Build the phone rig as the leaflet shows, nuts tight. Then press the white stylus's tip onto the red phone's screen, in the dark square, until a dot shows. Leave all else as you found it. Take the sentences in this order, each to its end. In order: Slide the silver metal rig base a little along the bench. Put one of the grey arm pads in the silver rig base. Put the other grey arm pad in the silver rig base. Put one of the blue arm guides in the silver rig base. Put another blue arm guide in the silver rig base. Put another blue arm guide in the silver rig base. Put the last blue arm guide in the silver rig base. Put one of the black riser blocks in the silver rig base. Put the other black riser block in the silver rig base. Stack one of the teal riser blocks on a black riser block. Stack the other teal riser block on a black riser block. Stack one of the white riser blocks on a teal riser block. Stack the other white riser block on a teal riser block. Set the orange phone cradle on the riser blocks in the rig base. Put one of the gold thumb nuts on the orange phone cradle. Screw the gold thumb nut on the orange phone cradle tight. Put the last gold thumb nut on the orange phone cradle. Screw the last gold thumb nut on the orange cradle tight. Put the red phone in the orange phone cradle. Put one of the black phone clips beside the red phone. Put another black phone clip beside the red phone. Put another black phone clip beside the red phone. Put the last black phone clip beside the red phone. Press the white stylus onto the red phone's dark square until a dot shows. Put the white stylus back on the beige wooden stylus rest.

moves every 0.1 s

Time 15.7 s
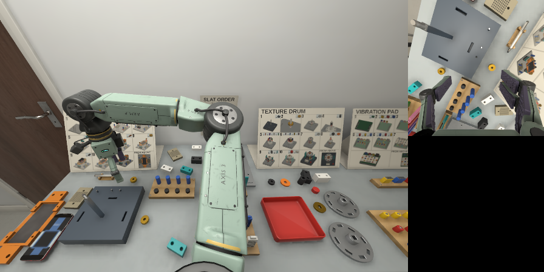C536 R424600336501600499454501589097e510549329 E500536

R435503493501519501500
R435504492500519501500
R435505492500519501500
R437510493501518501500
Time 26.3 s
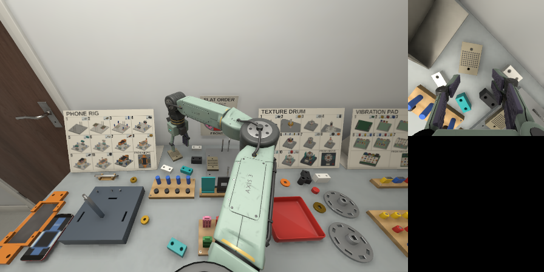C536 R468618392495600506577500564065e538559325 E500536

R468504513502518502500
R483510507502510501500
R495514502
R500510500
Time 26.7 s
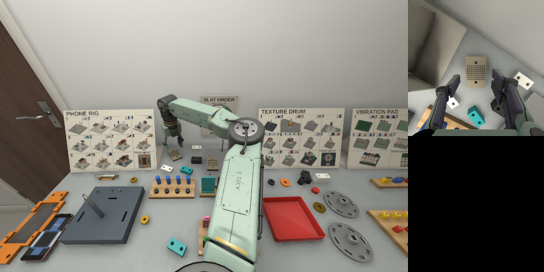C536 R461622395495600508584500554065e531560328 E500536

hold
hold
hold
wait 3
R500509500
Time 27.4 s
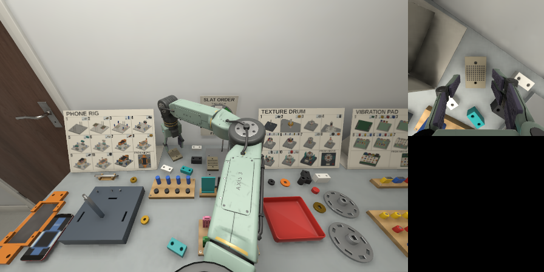C536 R462622395495599509584500554065e531560328 E500536

R499518500500501500500
R499524500
R499524500
R500520500
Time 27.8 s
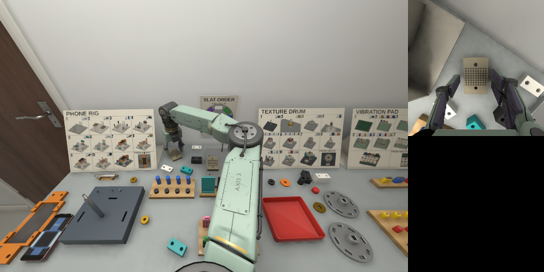C536 R461629395495599509585500553065e532564329 E500536

R500515500
R500508500
hold
hold
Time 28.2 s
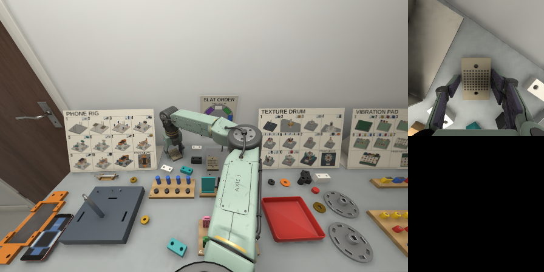C536 R461635395495599509585500553065e532566329 E500536

hold
R500499500500500500483
hold
R500500500
hold
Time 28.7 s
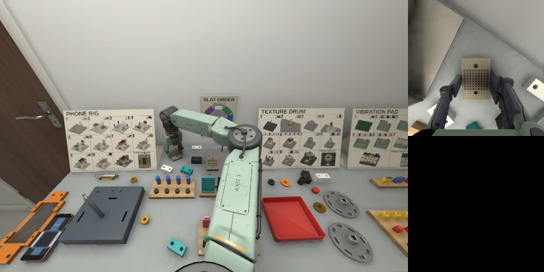C536 R461634395495599509585500553056e532566329 E500536

hold
hold
R500500500500500500492
hold
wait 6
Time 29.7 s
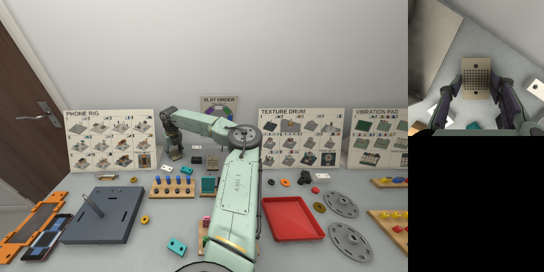C536 R461634395495599509585500553055e532566329 E500536

R501495500
R503485499
R514477497500502500500
R530475494500505500500
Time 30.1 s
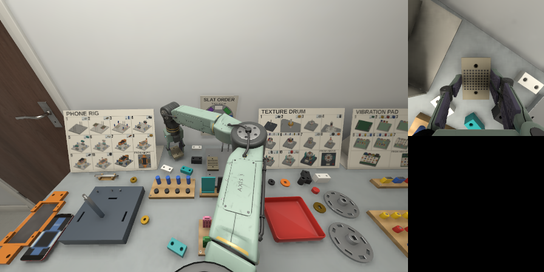C536 R465628394495599509586499552055e534563328 E500536

R545480491500508501500
R556487489500510500500
R560493487499511500500
R561494485499512500500
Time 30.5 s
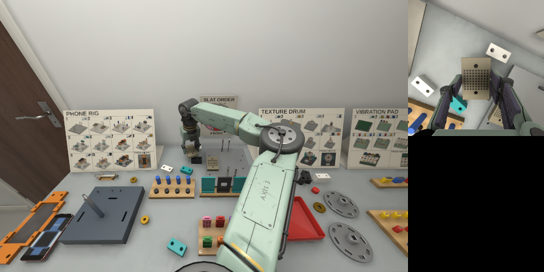C536 R487623389496599510592500539055e550558318 E500536

R560494485499511500500
R562495486499511500500
R562496487499511500500
R561495487499511500500
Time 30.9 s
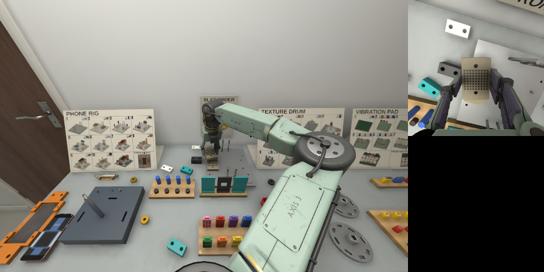C536 R512621383497599510597500524055e565556305 E500536

R561494487500511499500
R561494487500511499500
R560496487500511500500
R559498487499511500500
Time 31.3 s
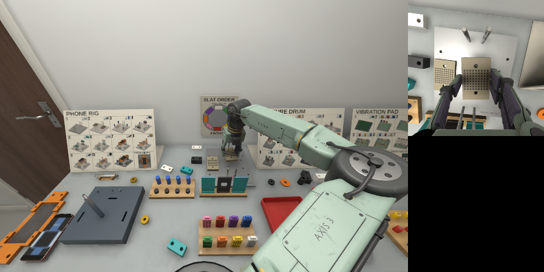C536 R537619378499599511600500508055e575554291 E500536

R549502489499509500500
R537506492500507499500
R522511495500504499500
R509513498
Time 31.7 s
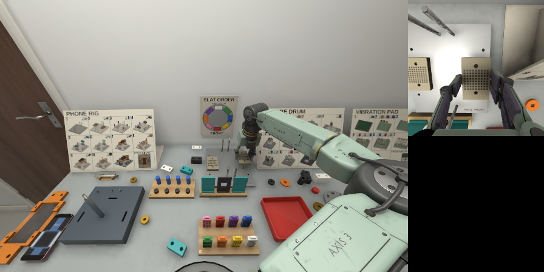C536 R551622375500599510600500500055e580555283 E500536

R502511500
R499506500
hold
R500500500
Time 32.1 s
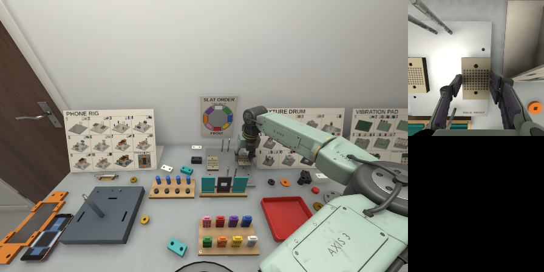C536 R551624375500599510600500500055e580557283 E500536

hold
hold
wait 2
R499506499500501500500
R499512498
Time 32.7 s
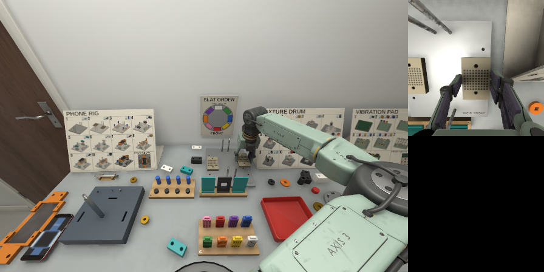C536 R551626374500599510600500499055e580557283 E500536

R499514498
R500511499
R500509500
R500508500
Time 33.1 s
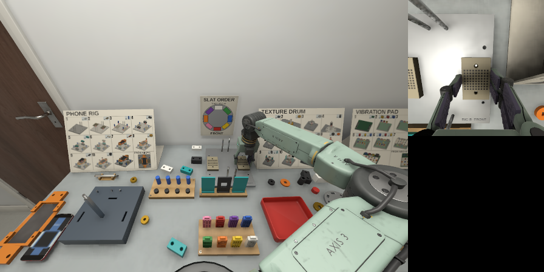C536 R551630374500599510600500499055e581559283 E500536

R500505500
hold
hold
R500501500500500500515
R500501500500500500509
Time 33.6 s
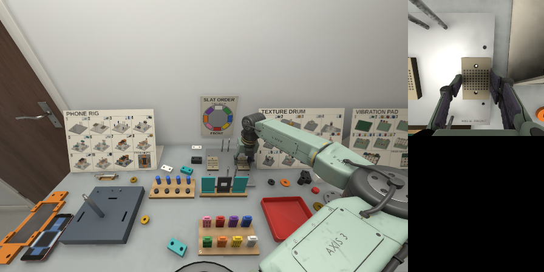C536 R551631374500599510600500499056e581560283 E500536

hold
hold
hold
hold
R500490500
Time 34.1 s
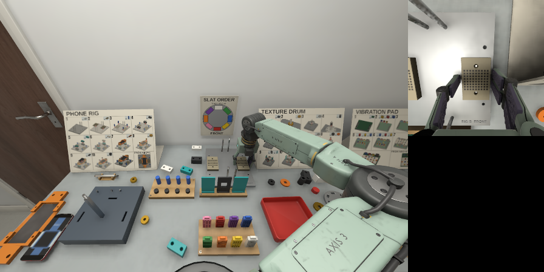C536 R551631374500599510600500499064e581560283 E500536

R499479499
R496466498
R490460495500500500463
R478459491499500500500e494483499
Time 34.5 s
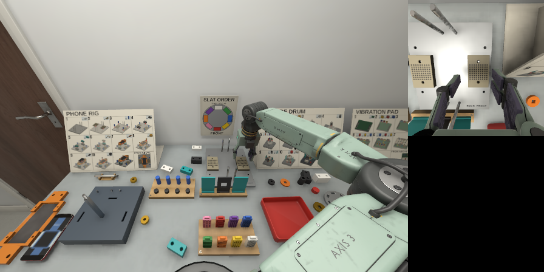C536 R548617373500599511600500499062e580554282 E500536

R466463486498500500500e496494503
R458477483497500500500e496499507
R453487481497500501500e495497508
R448493480497500501500e495504513
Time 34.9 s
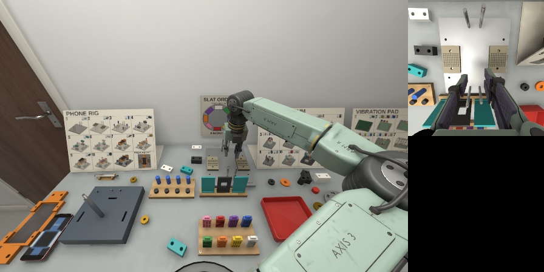C536 R530607365500600508600500499030e578551283 E500536

R448495480497500500500e493506517
R449498480497500500500
R449498479497500500500
R449497478497500501500
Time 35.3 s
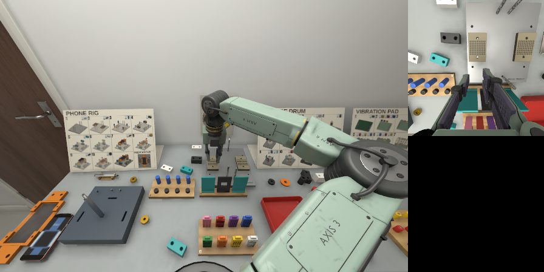C536 R509606357501600504600499499027e574550290 E500536

R449497478497500501500e485500523
R449500479e484509528
R452505481498500500500e483509527
R464513485498500500500
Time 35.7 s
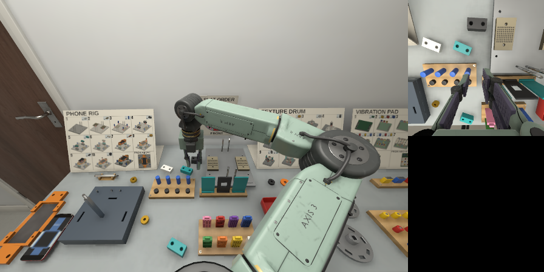C536 R491606350500600502600500499027e567552300 E500536

R477519490
R489520495499500501500
R496516498
R499509499
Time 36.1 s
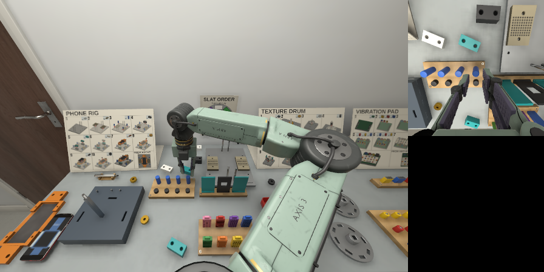C536 R485614347500600500600500499027e564554304 E500536

R500504500
hold
hold
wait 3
R500508500
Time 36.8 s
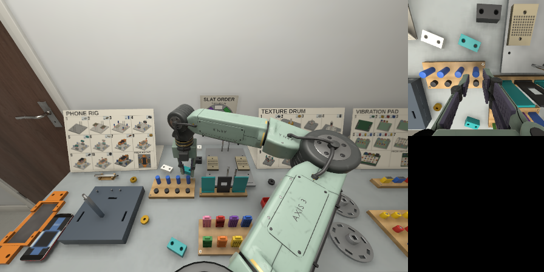C536 R485614347500600500600500499027e565554304 E500536

R500516499
R500522499
R500521499
R500518500
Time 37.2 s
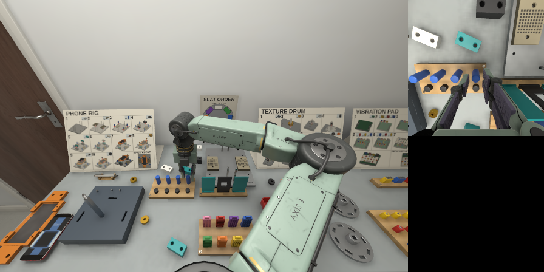C536 R485622347500600500600500499027e565557305 E500536

R500514499
R500508499
hold
hold
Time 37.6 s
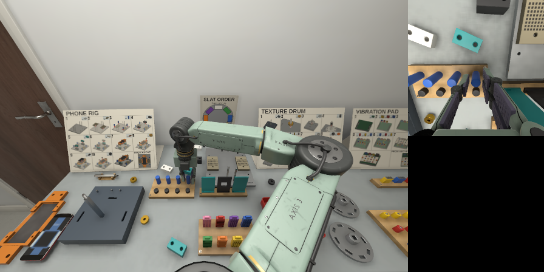C536 R485626346500600500600500499027e565559305 E500536

hold
R500500501500500500482
hold
R500500500
hold
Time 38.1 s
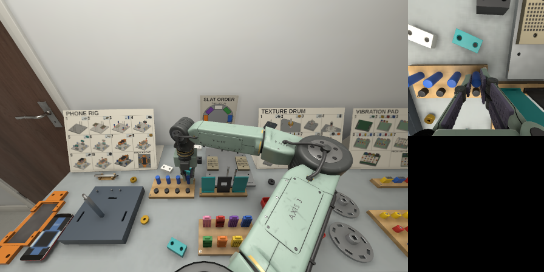C536 R485626347500600500600500499016e565559305 E500536

hold
hold
R500500500500500500493
hold
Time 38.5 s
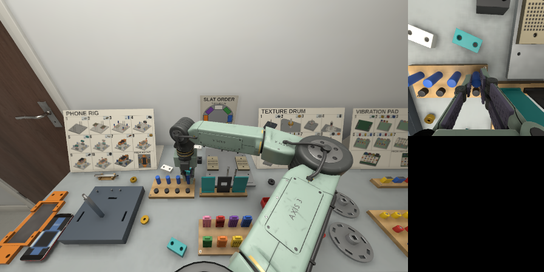C536 R485626347500600500600500499016e565559305 E500536

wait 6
R499495500
R499486500
R502474501
R507464502
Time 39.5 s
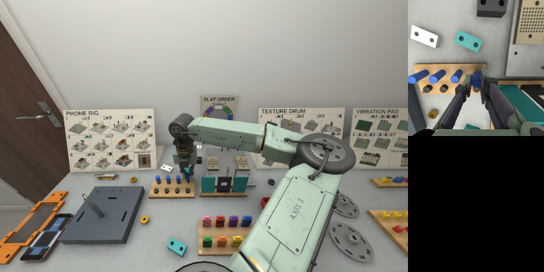C536 R485622346500600500600500499016e565556305 E500536

R517461503
R531462505
R543468506
R550477508
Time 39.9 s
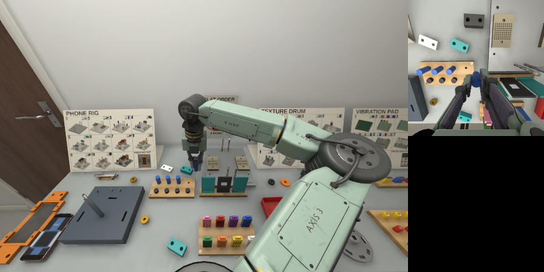C536 R496605348500600500600500499015e570551296 E500536

R553484509
R555488509e518506475
R556489509e516507477
R555490509
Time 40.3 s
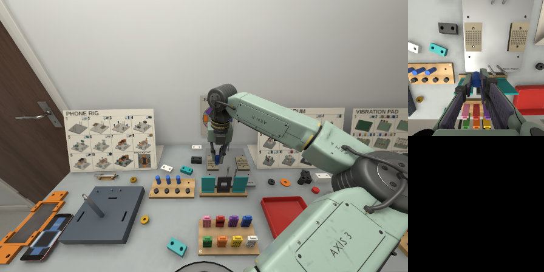C536 R518599352499600500600501499015e578554285 E500536

R556490510
R555491510
R554497510
R551507509
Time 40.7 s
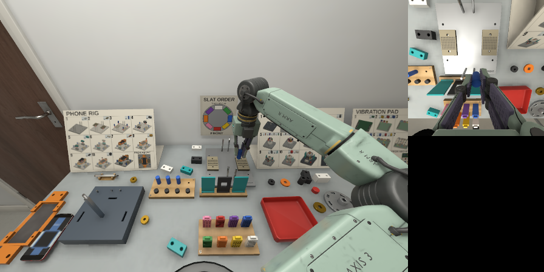C536 R541596356499600500600501499015e582555278 E500536

R542520508
R529532506
R516539503
R507539501
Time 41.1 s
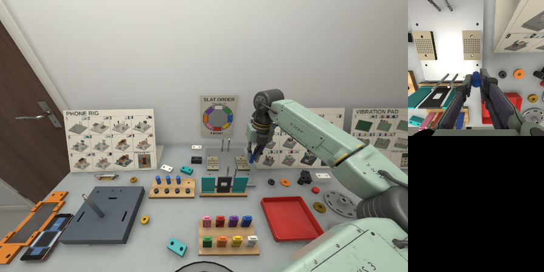C536 R554607358500600500600500499016e585562275 E500536

R502532501
R501524501
R500515500
hold
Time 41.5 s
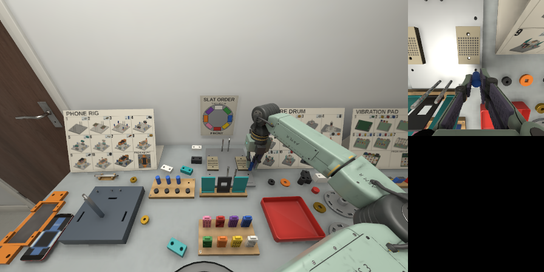C536 R555618358500600500600500499016e586567274 E500536

R500501500
hold
hold
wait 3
R499508500
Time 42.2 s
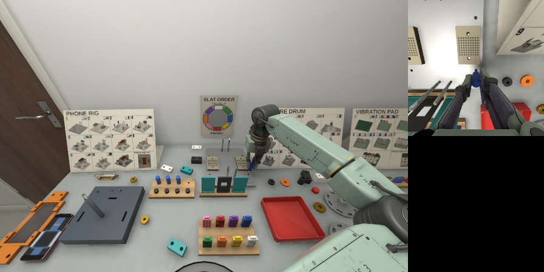C536 R555618358500600500600500499016e586567274 E500536

R499515501
R500517501
R500513500
R500510500
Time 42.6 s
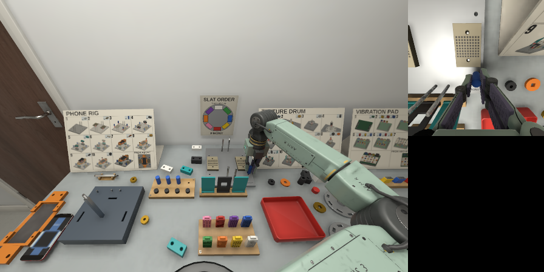C536 R555624359500600500600500499015e587570274 E500536

R500510501
R500512501
R500513501
hold
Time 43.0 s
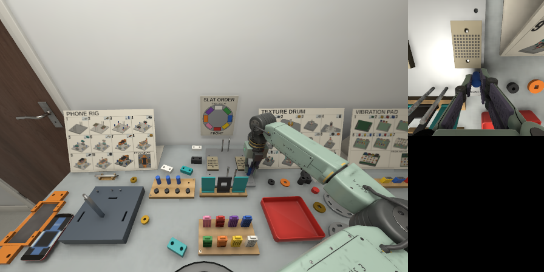C536 R555627359500600500600500499015e587571275 E500536

hold
R500507501
R500504501
R500502501
R500500501
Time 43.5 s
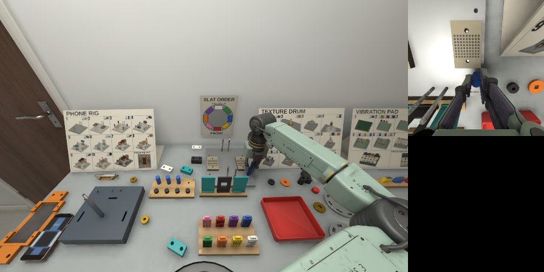C536 R555626359500600500600500499015e587571274 E500536

hold
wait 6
R500500501500500500514
R500500501500500500510
hold
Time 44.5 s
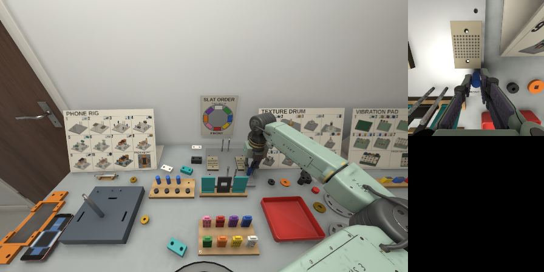C536 R555627359500600499600500499021e587571275 E500536

hold
hold
hold
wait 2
R500490500
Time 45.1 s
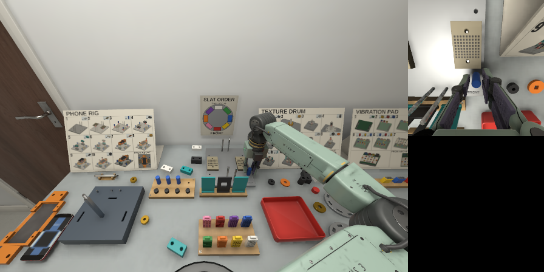C536 R555627359500600500600500499026e587571275 E500536

R500480500e499493500
R499470500e498489501
R496465499500500500504
R484458498
